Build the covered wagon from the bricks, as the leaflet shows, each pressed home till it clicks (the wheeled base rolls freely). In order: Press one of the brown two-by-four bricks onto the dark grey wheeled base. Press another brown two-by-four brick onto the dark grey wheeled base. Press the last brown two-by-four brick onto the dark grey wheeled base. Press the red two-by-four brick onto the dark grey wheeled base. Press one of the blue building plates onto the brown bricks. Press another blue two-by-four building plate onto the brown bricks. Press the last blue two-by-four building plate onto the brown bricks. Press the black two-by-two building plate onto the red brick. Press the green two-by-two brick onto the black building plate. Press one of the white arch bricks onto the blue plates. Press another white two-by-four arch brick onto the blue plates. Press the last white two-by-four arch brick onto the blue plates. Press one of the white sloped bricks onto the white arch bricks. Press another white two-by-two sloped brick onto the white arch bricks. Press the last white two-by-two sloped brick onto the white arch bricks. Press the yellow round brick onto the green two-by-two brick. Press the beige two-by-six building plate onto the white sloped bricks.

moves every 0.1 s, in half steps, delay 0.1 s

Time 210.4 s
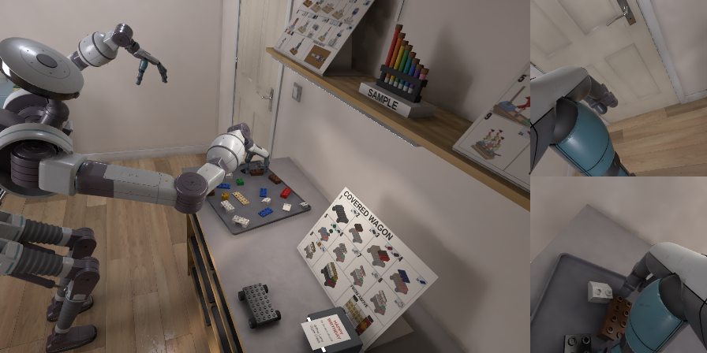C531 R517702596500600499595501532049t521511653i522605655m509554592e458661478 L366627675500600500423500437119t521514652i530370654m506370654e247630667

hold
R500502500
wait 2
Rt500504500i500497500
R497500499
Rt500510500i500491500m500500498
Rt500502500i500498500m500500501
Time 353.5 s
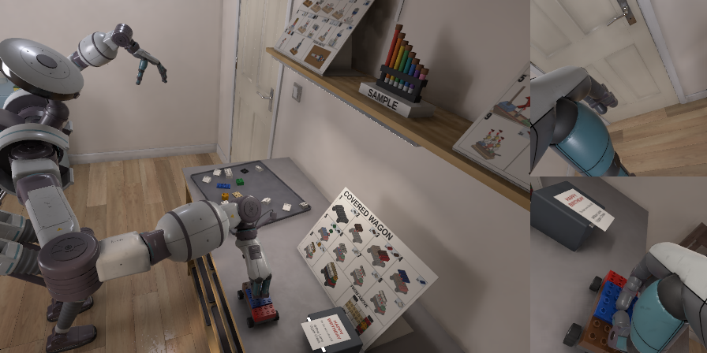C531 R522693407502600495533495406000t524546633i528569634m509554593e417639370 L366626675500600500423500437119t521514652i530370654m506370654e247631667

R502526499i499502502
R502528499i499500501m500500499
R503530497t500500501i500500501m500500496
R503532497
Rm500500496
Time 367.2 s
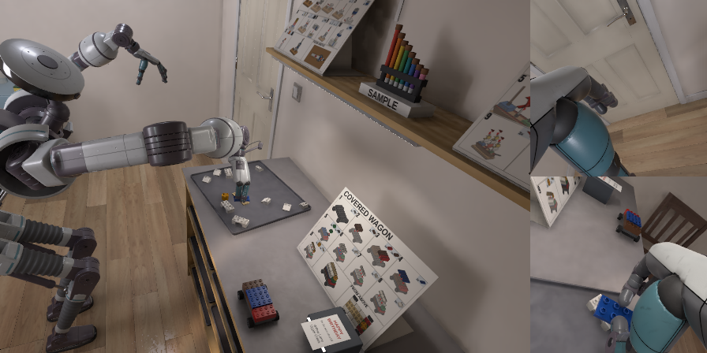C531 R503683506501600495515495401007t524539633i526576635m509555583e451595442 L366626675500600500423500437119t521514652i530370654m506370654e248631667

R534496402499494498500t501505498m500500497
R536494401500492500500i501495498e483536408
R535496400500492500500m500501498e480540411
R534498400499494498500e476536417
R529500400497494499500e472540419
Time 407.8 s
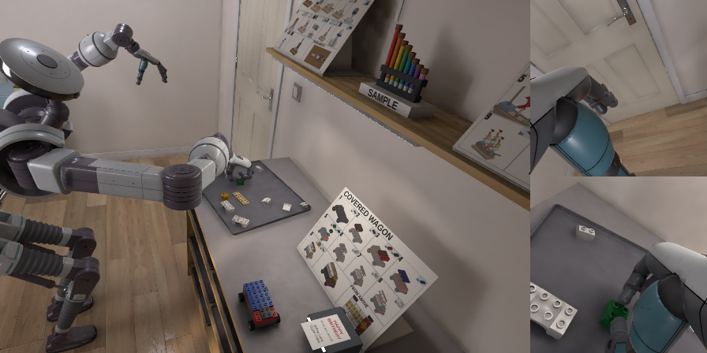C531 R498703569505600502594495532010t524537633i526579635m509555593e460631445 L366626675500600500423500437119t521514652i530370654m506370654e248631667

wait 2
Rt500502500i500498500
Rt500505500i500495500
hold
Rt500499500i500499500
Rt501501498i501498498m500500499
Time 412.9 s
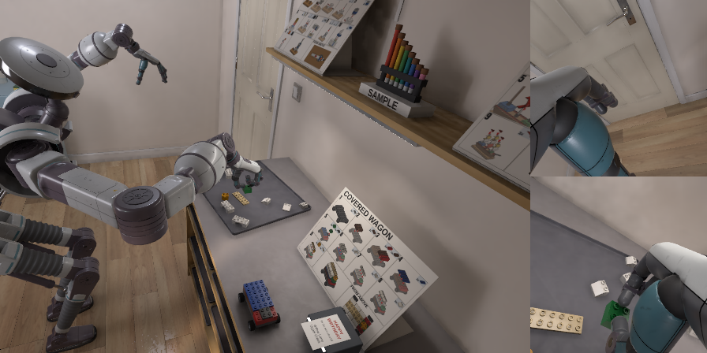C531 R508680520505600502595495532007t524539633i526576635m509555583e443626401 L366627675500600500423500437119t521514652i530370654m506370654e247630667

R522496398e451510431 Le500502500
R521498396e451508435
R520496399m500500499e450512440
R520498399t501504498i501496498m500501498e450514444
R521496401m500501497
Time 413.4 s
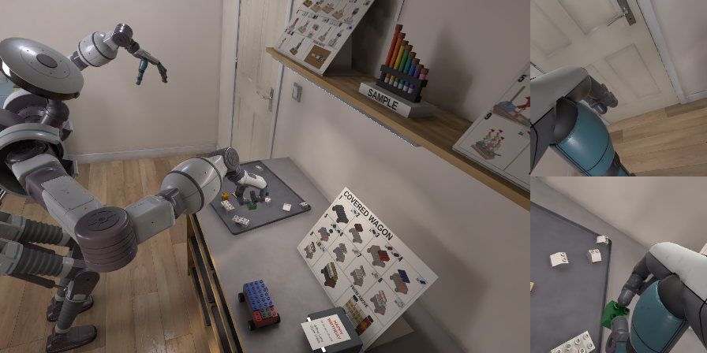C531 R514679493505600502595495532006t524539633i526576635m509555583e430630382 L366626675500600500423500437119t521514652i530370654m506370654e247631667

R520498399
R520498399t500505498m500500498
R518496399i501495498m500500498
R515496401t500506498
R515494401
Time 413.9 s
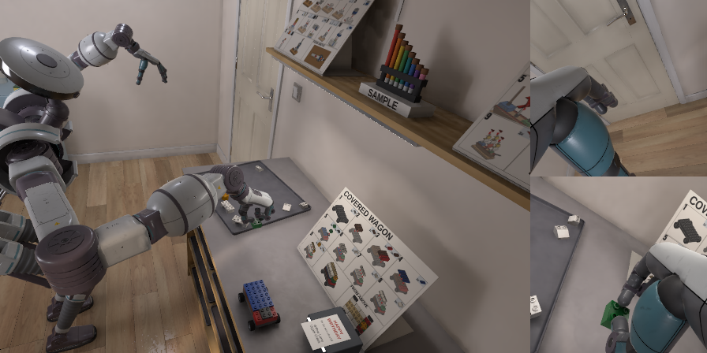C531 R520678466505600502595495532007t524539633i527576635m509556580e416634369 L366626675500600500423500437119t521514652i530370654m506370654e247630667

R515496401
R514496399
R514496399
R515496396e466514478
R515496396e468514482
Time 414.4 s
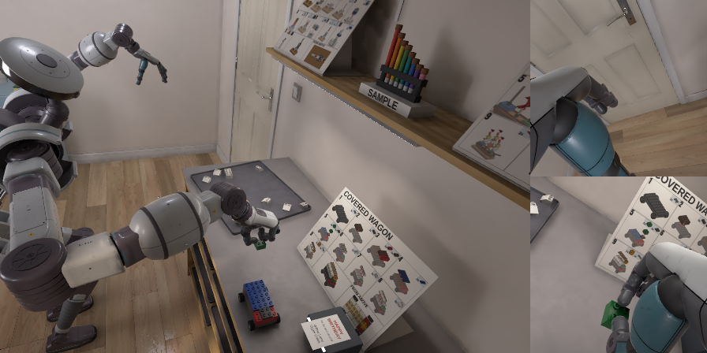C531 R523677439505600502595495532007t523539633i527576635m509556579e405636361 L366626675500600500423500437119t521514652i530370654m506370654e247630667

R513496397e470514483 Le503502501
R512496400e473508484
R510498400e476506487
R511498402e481506490
R512500406e485506495
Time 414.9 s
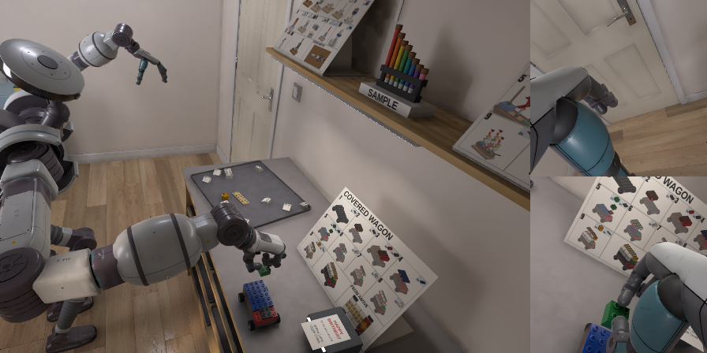C531 R527676411505600502595495532007t523539633i527576635m509556579e397639356 L366626675500600500423500437119t521514652i530370654m506370654e248631667

R511506415498502501500e490504495
R509512426e492502496
R506526447e493506498
R503536469
R501540487
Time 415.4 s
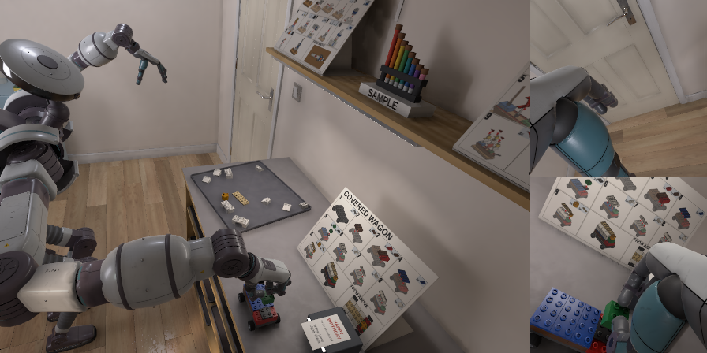C531 R529679390504600502595496531007t523539633i527576635m509556579e394641355 L366626675500600500423500437119t521514652i530370654m506370654e248631667

R500532496t501504498i500496498
R498522501t501502499i500497499m500500501
R498512501m500500503
Rm500499503
Rm500499503
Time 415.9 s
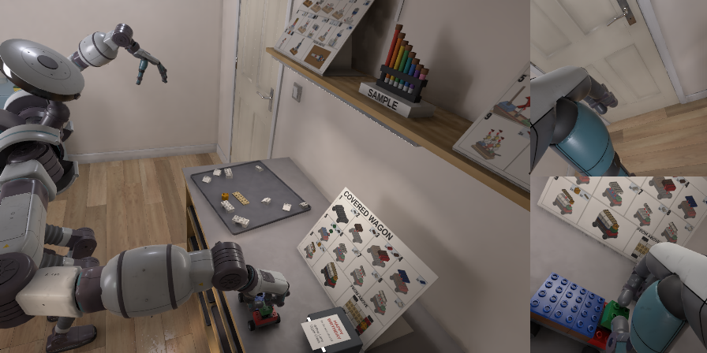C531 R529686389504600501595496531007t524539633i526576635m509555580e393641354 L366626675500600500423500437119t521514652i530370654m506370654e248631667

hold
hold
R503502501
R503504501
R503506501499498498500
R504506500
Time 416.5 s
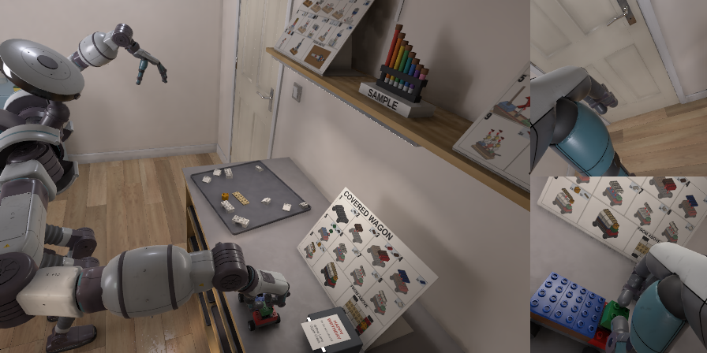C531 R530687389504600501595495531006t524539633i526576636m509554583e393641354 L366626675500600500423500437119t521514652i530370654m506370654e248631667

R504506500499500498500
hold
hold
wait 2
R500500500497500499500
hold
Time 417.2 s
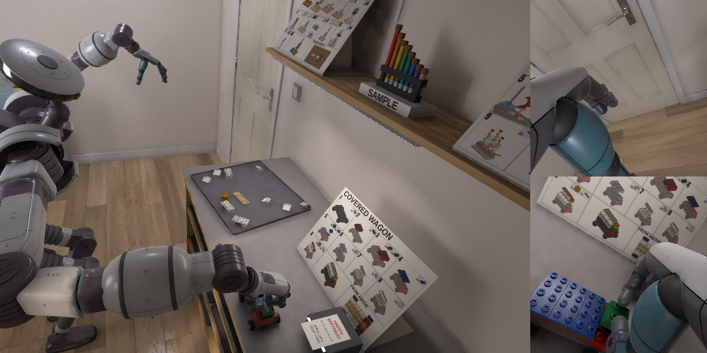C531 R530688389506600501595494532006t524539633i526576636m509554583e393641354 L366626675500600500423500437119t521514652i530370654m506370654e248631667

R498502501
hold
R500504500
R502504499
R500504500
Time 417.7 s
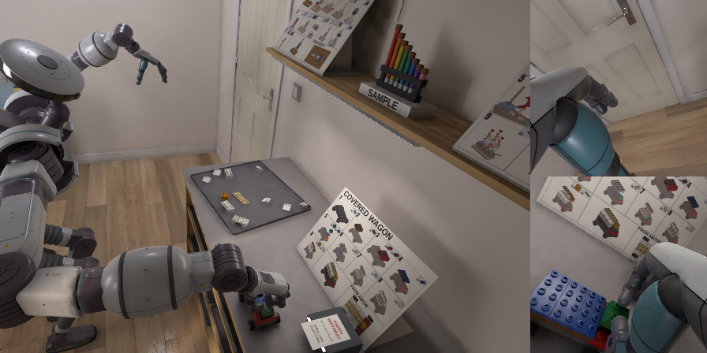C531 R530688389506600500595494532006t524539633i526576636m509554583e393641354 L366626675500600500423500437119t521514652i530370654m506370654e248631667

hold
R500504500
hold
R500506500m500500501
Rt501503499m500501500
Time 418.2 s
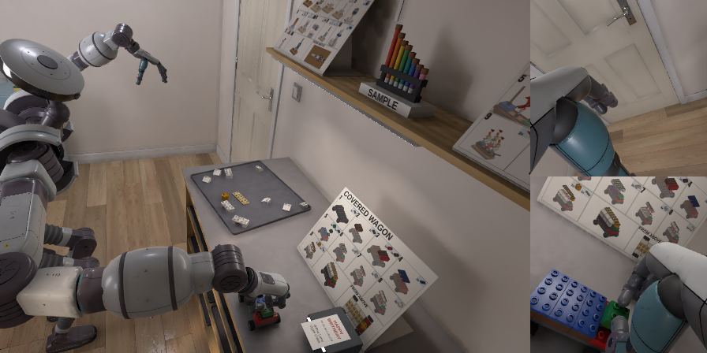C531 R530689389506600500595494532006t524539633i526576635m509554583e393641354 L366626675500600500423500437119t521514652i530370654m506370654e248631667

R500500500t501504498i501496498m500501498
Rt501505498m500501497
Ri501495498m500500497
Rm500500498
hold
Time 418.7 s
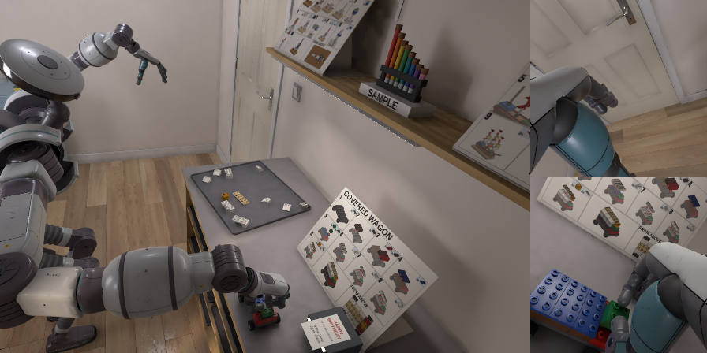C531 R530689389506600500595494532007t524539633i527576635m509556581e393641354 L366626675500600500423500437119t521514652i530370654m506370654e248631667

hold
Rt500504499i500497499m500500499
R501504497t500503499m500500501
R501510497m500499503
R502516499
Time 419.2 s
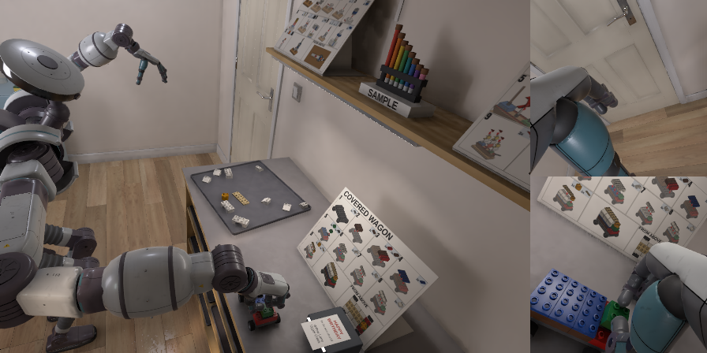C531 R530689389506600500595494532007t524539633i526576635m509556579e393641354 L366626675500600500423500437119t521514652i530370654m506370654e248631667

R502518499t501504499
R502520499t501505499i501496498m500501499
R502518499i501495498m500501498
R502518499t501506498m500501497
R502520499i501494498
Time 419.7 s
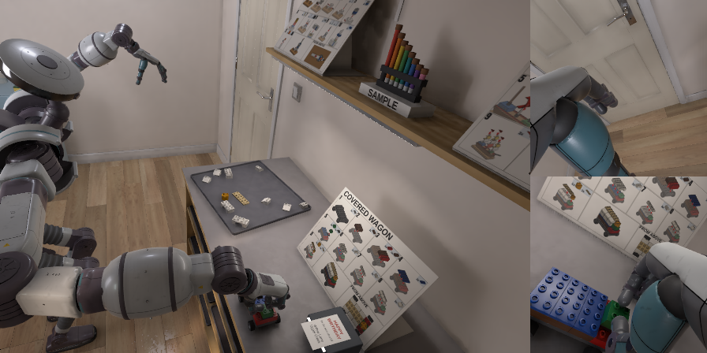C531 R530690389507600500595494532007t524539633i527576635m509555581e393641354 L366626675500600500423500437119t521514652i530370654m506370654e248631667

R501522497
R503522497
R503524497
hold
hold
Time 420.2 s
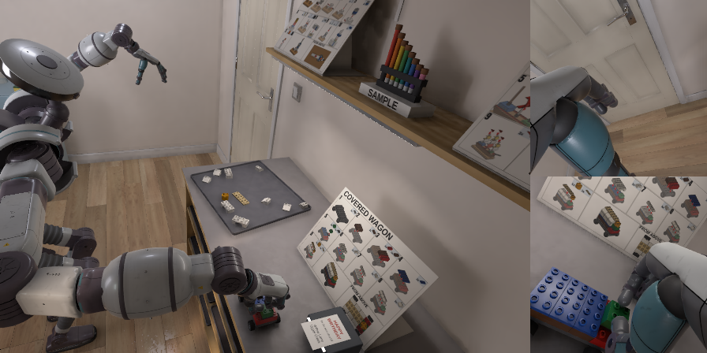C531 R530690389507600500595494532008t524538632i527576634m509556579e393641354 L366626675500600500423500437119t521514652i530370654m506370654e248631667

hold
R501526497
hold
hold
R503526497
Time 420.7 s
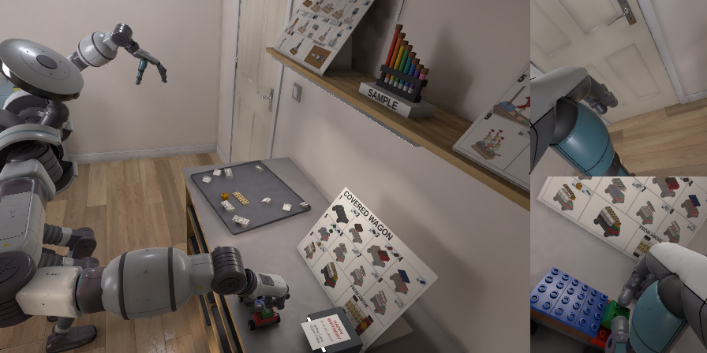C531 R530690389507600500595493532008t524538632i527576634m509556579e393641354 L366627675500600500423500437119t521514652i530370654m506370654e248631667

R504506499500500500500
R504510499
R503514497498500501500
R502512499
R502506499
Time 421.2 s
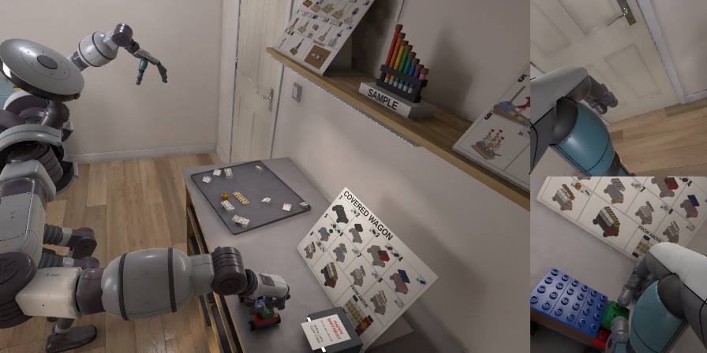C531 R531690389507600500595493532008t524538632i527575635m509556579e393641354 L366626675500600500423500437119t521514652i530370654m506370654e248631667

R502504499
R502502499
hold
hold
Rt501506498i501496498
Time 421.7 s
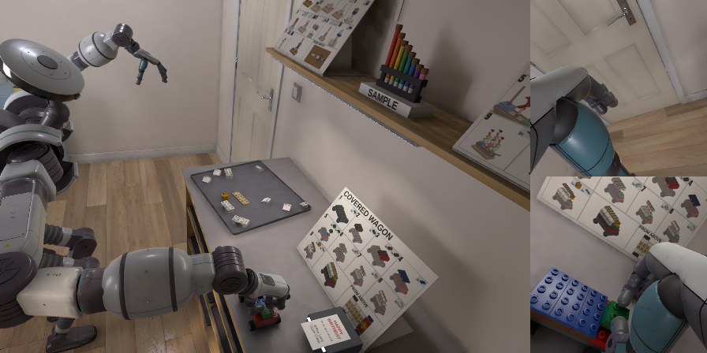C531 R531690389506600499595494532008t524538633i527575635m509556579e393641354 L366626675500600500423500437119t521514652i530370654m506370654e248631667

Rt500502499i500498499
Rt500499500i500501500
hold
Rt500499500i500502500
Rt500498500
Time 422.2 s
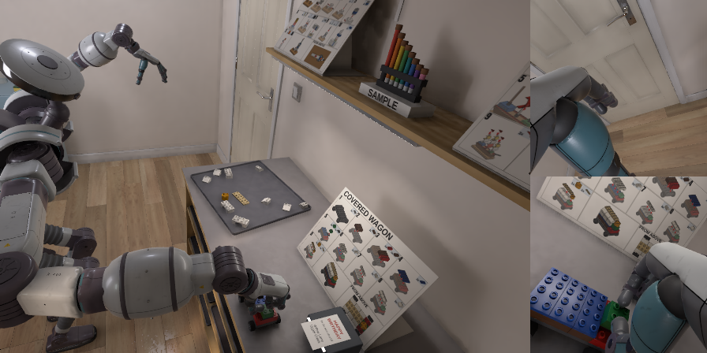C531 R531690389506600499595494532009t524537633i527576635m509556579e393641354 L366626675500600500423500437119t521514652i530370654m506370654e248631667

Rt500497500i499503500
Rt500496500i499503500
Rt500497501i499503501
hold
Ri500499500
Ri500499500
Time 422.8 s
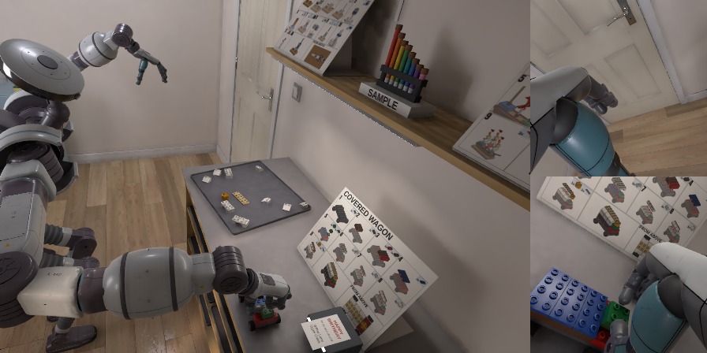C531 R531690389506600499595494532014t524534633i526580635m509556579e393641354 L366626675500600500423500437119t521514652i530370654m506370654e248631667

hold
R500500500t501499501
R500496500
R500490500
R500478500t500501500i500501500m500499503
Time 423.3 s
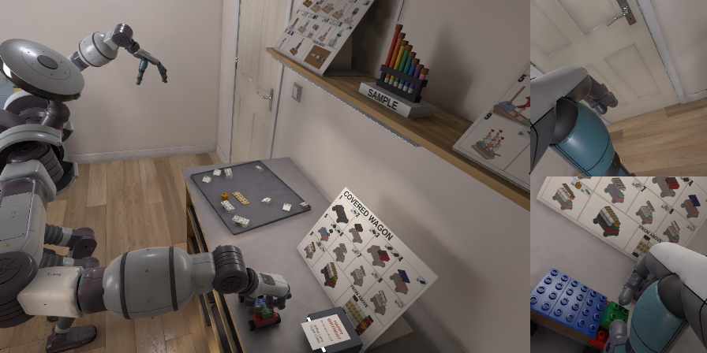C531 R531689389506600499595494532014t524533633i526579635m509556579e393641354 L366626675500600500423500437119t521514652i530370654m506370654e248631667

R500466500500502500500t500502500m500499507
R498458511m500500507
R496456529500504500500i500502500m500500508
R492470554501506502500m500500507
R491486574499510503500t500499500i500502500
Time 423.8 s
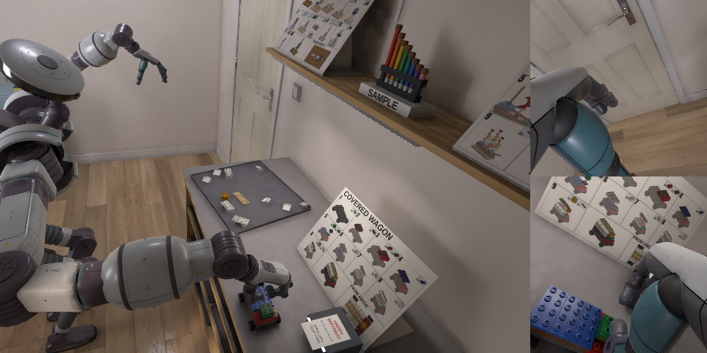C531 R530680393507600499595494529013t524535633i526581635m509555589e393640355 L366626675500600500423500437119t521514652i530370654m506370654e248631667

R490500589499512503500i500502500
R492506599501514502500m500500501
R489506602501516502500t500498500
R487504603501516502500
R487500603501518502500t500499500
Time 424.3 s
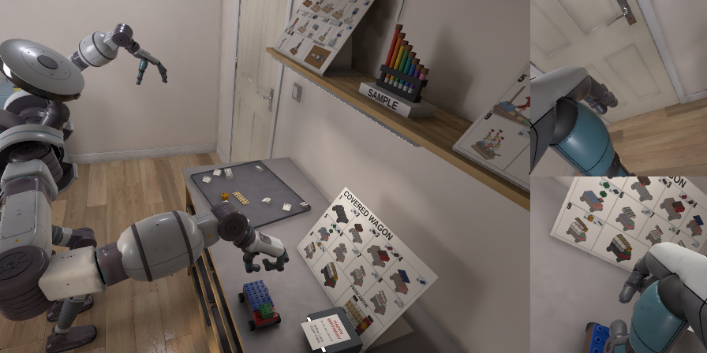C531 R527680418504600499598496517015t524533633i526583635m509555592e398638357 L366626675500600500423500437119t521514652i530370654m506370654e248631667

R486502601501518502500
R486502601501518502500
R485502599499520503500
R482504601499520503500e555488539 Le499500498
R480506601501520502500e556484541
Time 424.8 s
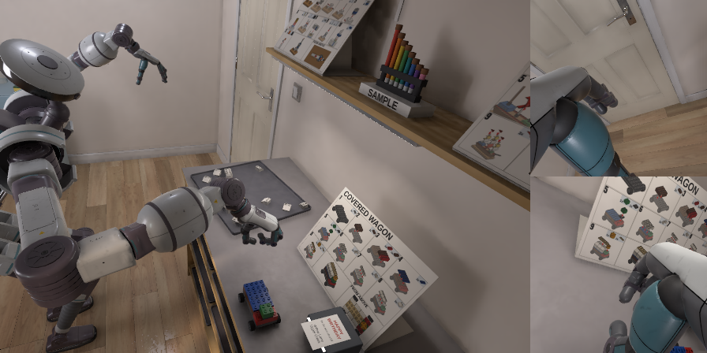C531 R523680445502600499600498499016t524533633i526583635m509555592e410637365 L366626675500600500423500437119t521514652i530370654m506370654e248631667

R480504601501520502500e560484546
R477506600501520502500e560486553
R475504599501518502500
R471506596501516502500
R464508592499516503500
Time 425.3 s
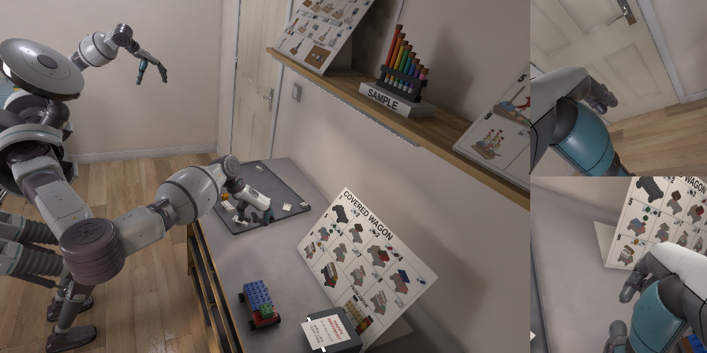C531 R517682471501600500598499481016t524533633i526583635m509555592e425633377 L366626675500600500423500437119t521514652i530370654m506370654e248631667

R458506588501516502500e549488557
R457506580501514502500e543486552
R458508571501510502500e538490550
R468520557499508503500 Le497498499
R481528541
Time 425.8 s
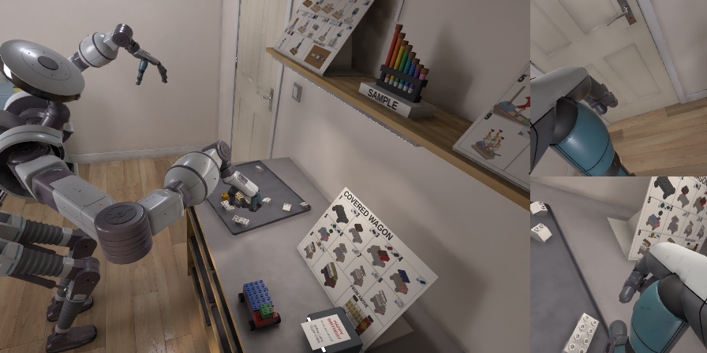C531 R506684493500600500595500469016t524533633i526583635m509555592e438631392 L366627675500600500423500437119t521514652i530370654m506370654e248632667

R491538521501504502500
R496538506
R499526503
R501514502
hold
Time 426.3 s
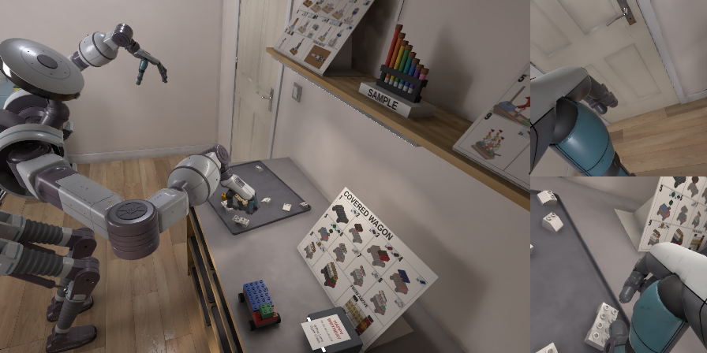C531 R504692497499600500594501466016t524533633i526583635m509555593e441632397 L366626675500600500423500437119t521514652i530370654m506370654e248631667

R500502500
hold
R500500500
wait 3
Rt500497504i498505506
Rt500486514i496518515
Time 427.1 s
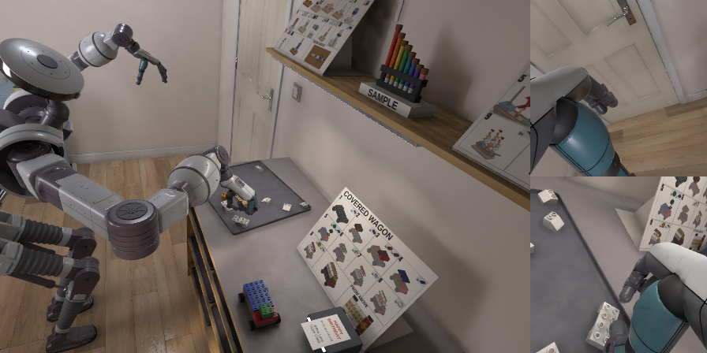C531 R504693497499600500594501466016t524533634i526583636m509555592e441632397 L366626675500600500423500437119t521514652i530370654m506370654e248631667

Rt500471519i496534517
Rt501462513i498538509
Rt499472505i500523502
Rt497484500
Ri500503499
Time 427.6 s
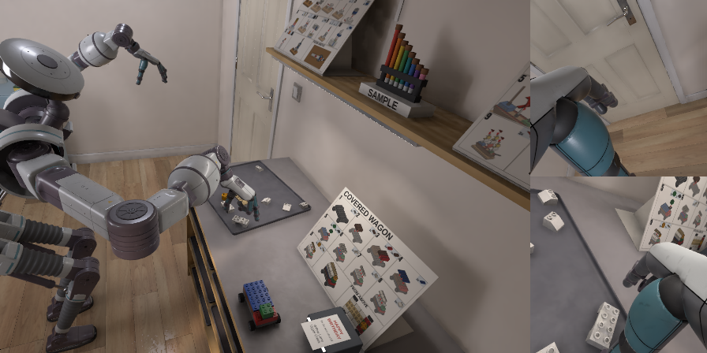C531 R504693497499600500594501466080t524491653i522627653m509555592e441632397 L366626675500600500423500437119t521514652i530370654m506370654e248631667

Rt498497499
hold
hold
hold
Rt500499500
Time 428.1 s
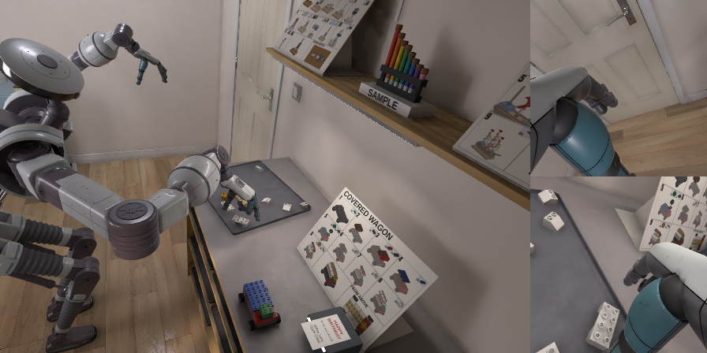C531 R504693497499600500594501466085t521487652i522630652m509555592e441632397 L366626675500600500423500437119t521514652i530370654m506370654e248631667

hold
hold
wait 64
Rt500503501i500492502
R500502500t500506501i500488502
R501506502t500509501i500487501
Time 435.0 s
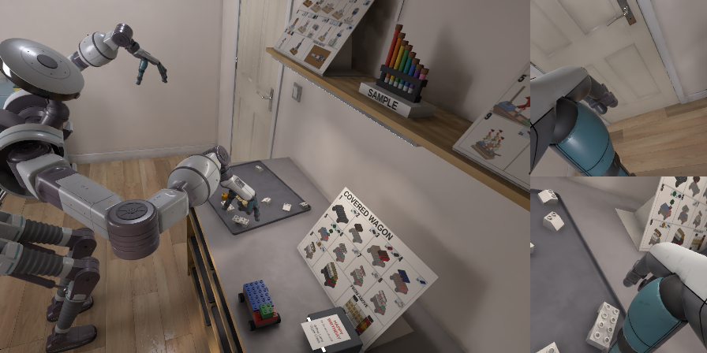C531 R504693497499600500594501466082t521488652i522625654m509555592e441632397 L366626675500600500423500437119t521514652i530370654m506370654e248631667

R500508504t500510500i500489500
R500510504t500510500i500490500
R499510503t500510500
R501508502t500510500i500493500
R501508504t500506500i500495500
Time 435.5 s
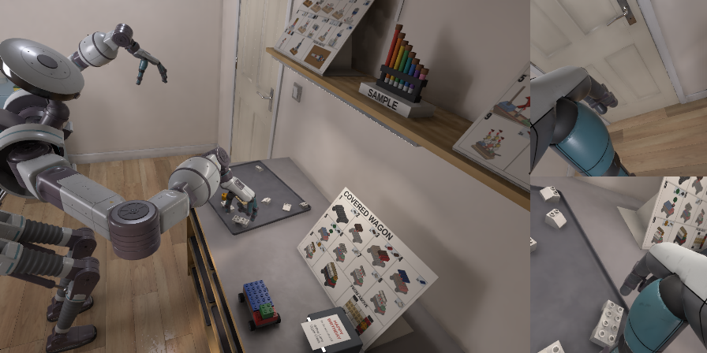C531 R504695498499600500594501466057t521504653i522608654m509555592e442633397 L366627675500600500423500437119t521514652i530370654m506370654e248631667

R500510504499500498500t500505500i500493500
R499510503t500501500i500499500
R500510500t500503500
R499510498t500505500i500496500
R500512500t500512500i501488500m500500496
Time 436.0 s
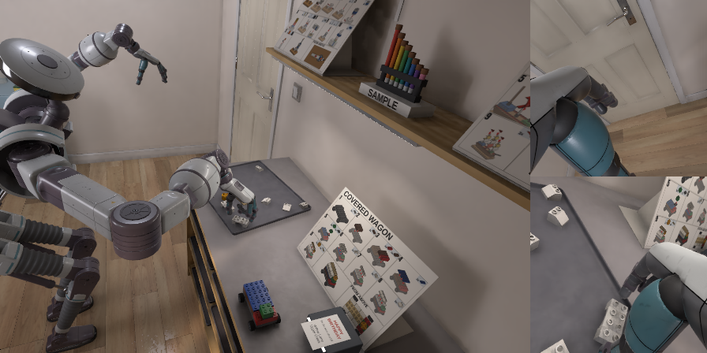C531 R504697499500600500594500466049t522510653i522603654m509555592e442634398 L366626675500600500423500437119t521514652i530370654m506370654e248631667

R500512500t500502500i500501500m500500501
R502510499t500498500
R502510499i499508500m500500502
R500510500
R500508500
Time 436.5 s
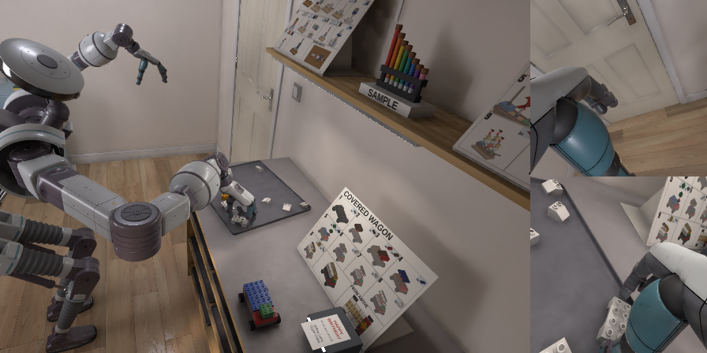C531 R504700499500600500594500466046t521513653i521603654m509555593e442635398 L366626675500600500423500437119t521514652i530370654m506370654e248631667

R501506502i500499500
R501506502
R500506500
R499504498
R499504498
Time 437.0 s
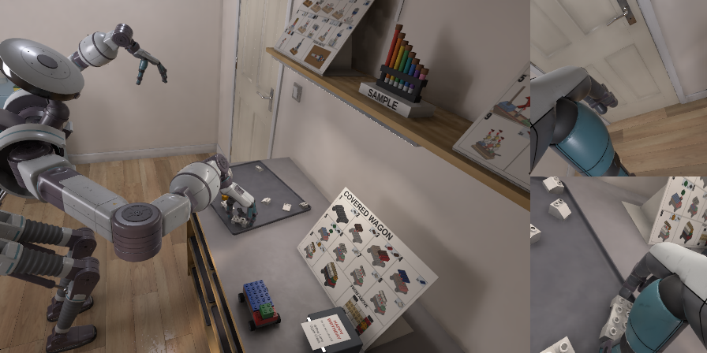C531 R504702499500600500594500466046t522513653i521603654m509555593e442636398 L366627675500600500423500437119t521514652i530370654m506370654e248631667

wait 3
Rt500503500i500497500
Rt500504500i500496500
Rt500501500i500499500
Rt500501500i500499500
Rt500508500i501492500m500500498
R498498501t500502500i500498500m500499500
